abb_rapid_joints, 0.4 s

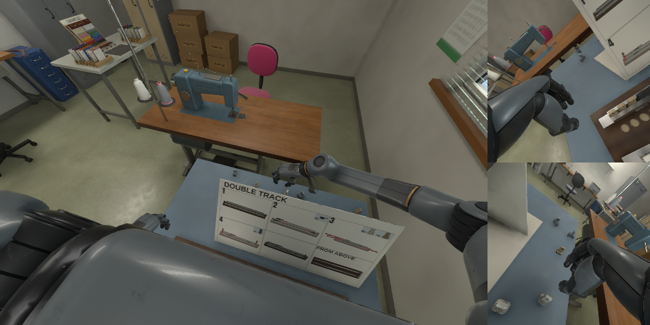R joints 56 47 -90 75 -53 29 106, 518 -44 87, 1 5 -100, 18 98 5, 29, tips 17 24 124, 26 70 125, 6 70 124, -13 40 67. L joints 1 115 -97 133 -73 -44 153, 165 344 128, 0 0 -100, -100 1 0, 29, tips 17 -24 124, 26 -70 125, 6 -70 125, -13 -40 67. Torso joints 740. Base. Camera 120 20 745, 56 17 -81, 29 -96 0
T_ROB_R: MoveAbsJ [56.0,46.8,-90.3,75.2,-53.0,28.9,105.8], vmax, fine, tool0;
T_ROB_R: g_MoveTo 29.3;
T_ROB_R: Set_thumb [16.6,24.0,124.1];
T_ROB_R: Set_index [25.6,69.8,124.9];
T_ROB_R: Set_middle [5.6,69.7,124.1];
T_ROB_R: Set_ring [-13.1,40.3,66.7];
T_ROB_L: MoveAbsJ [0.7,114.7,-96.6,133.3,-73.2,-44.2,152.9], vmax, fine, tool0;
T_ROB_L: g_MoveTo 29.2;
T_ROB_L: Set_thumb [17.1,-24.3,123.7];
T_ROB_L: Set_index [25.6,-69.8,125.0];
T_ROB_L: Set_middle [5.6,-70.1,125.0];
T_ROB_L: Set_ring [-13.1,-40.4,66.7];
Set_torso [740.0];
Set_base [0.0,0.0,0.0];

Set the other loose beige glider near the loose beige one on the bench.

T_ROB_R: MoveAbsJ [48.1,58.5,-83.4,74.0,-46.5,39.5,88.8], vmax, fine, tool0;
T_ROB_R: g_MoveTo 29.4;
T_ROB_R: Set_thumb [16.7,24.1,124.1];
T_ROB_R: Set_index [25.2,69.3,124.9];
T_ROB_R: Set_ring [-13.2,40.3,66.8];
T_ROB_L: MoveAbsJ [0.7,114.7,-96.6,133.3,-73.1,-44.3,152.8], vmax, fine, tool0;
T_ROB_L: Set_thumb [16.7,-23.8,123.8];
T_ROB_L: Set_index [26.0,-69.8,125.0];
T_ROB_L: Set_ring [-13.2,-40.4,66.2];
Set_base [0.0,0.2,0.0];
